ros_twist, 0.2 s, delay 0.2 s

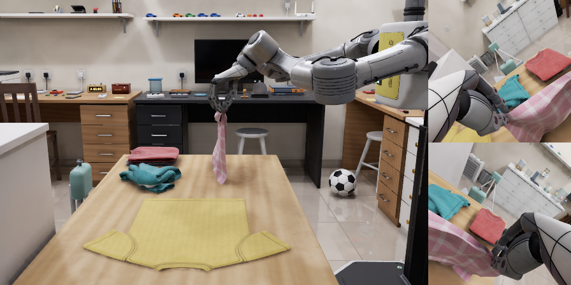R 702 -102 973, 4 0 -100, 100 -6 4, 0, tips 18 45 133, 24 60 135, 7 61 135, -11 55 131. L 691 126 1008, 6 0 -100, -100 -1 -6, 0, tips 18 -45 133, 25 -58 135, 6 -58 134, -12 -54 131. Base. Camera 679 1485 1222, 3 -97 -24, -100 -3 0

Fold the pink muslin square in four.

right_twist: {linear: {x: -0.087, y: -0.003, z: -0.080}, angular: {x: 0.00, y: 0.00, z: 0.00}}
right_gripper: {position: 0.000}
right_thumb: {thumb_x: 0.000, thumb_y: 0.000, thumb_z: 0.000}
right_index: {index_x: 0.000, index_y: 0.000, index_z: 0.000}
right_middle: {middle_x: 0.000, middle_y: 0.000, middle_z: 0.000}
right_ring: {ring_x: 0.000, ring_y: 0.000, ring_z: 0.000}
left_twist: {linear: {x: -0.080, y: 0.003, z: -0.076}, angular: {x: 0.00, y: 0.00, z: 0.00}}
left_gripper: {position: 0.000}
left_thumb: {thumb_x: 0.000, thumb_y: 0.000, thumb_z: 0.000}
left_index: {index_x: 0.000, index_y: 0.000, index_z: 0.000}
left_middle: {middle_x: 0.000, middle_y: 0.000, middle_z: 0.000}
left_ring: {ring_x: 0.000, ring_y: 0.000, ring_z: 0.000}
cmd_vel: {linear: {x: 0.000, y: 0.000}, angular: {z: 0.00}}
